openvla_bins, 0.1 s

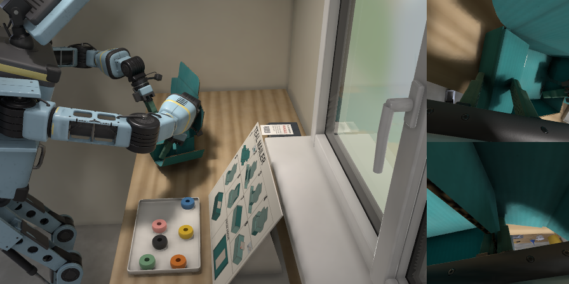R -184 46 1602, -46 85 26, 39 46 -80, 2. L -234 -106 1769, 38 90 21, 35 7 -94, 45. Base. Camera 876, -2 -86 -51

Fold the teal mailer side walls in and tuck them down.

128 128 128 128 128 128 0 128 130 128 142 127 123 105 128 128 128
